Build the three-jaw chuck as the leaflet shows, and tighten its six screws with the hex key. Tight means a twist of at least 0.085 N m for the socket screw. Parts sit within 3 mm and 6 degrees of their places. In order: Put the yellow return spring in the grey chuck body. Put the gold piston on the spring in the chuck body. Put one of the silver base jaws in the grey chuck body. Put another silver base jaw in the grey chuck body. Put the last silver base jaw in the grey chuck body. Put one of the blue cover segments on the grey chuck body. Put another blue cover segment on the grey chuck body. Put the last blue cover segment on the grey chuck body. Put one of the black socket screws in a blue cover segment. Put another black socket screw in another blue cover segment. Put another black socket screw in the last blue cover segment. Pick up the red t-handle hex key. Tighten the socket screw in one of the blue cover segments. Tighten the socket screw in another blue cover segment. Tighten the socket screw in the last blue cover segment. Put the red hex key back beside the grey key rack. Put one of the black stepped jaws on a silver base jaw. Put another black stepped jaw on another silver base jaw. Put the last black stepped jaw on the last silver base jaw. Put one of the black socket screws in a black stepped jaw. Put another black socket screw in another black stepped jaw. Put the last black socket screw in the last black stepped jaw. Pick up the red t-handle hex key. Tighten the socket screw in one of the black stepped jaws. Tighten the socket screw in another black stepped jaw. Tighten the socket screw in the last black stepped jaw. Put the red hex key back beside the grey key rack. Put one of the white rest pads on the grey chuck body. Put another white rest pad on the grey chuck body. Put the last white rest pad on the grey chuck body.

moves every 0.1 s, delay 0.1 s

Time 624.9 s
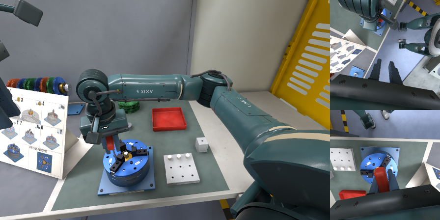C534 R458590328500600504403501474018e530545343 L436535297500600500537500407022e399490232 E463534

R499501500500556501500
R500501500500556501500e499499500
R500501500500557501500
R499501500500556501500
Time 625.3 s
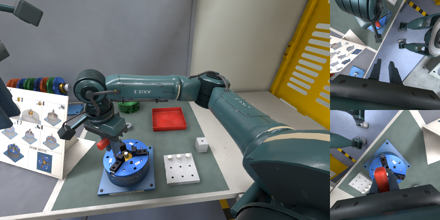C534 R458590328503600503420501561018e528545343 L436535297500600500537500407022e399490232 E463534

R499501499500557501500
R499501499501556501500
R499501499501556501500
R499501500500556501500e503492501
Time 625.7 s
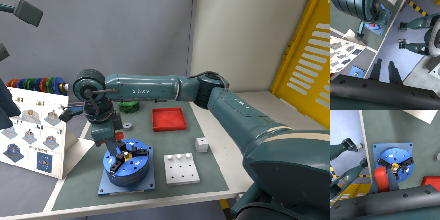C534 R458590327505600501490500599018e528546343 L436535297500600500537500407022e399491232 E463534

R499501500500556501500
R499501500500556501500
R499501500501556501500
R499501500501556501500
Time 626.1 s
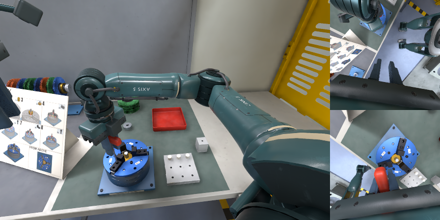C534 R458590327504600498557499582018e529544343 L436535297500600500537500407022e399490232 E463534

R499501500501556500500
R499501501500557500500
R499501501500556501500
R499501501501556501500e505497501
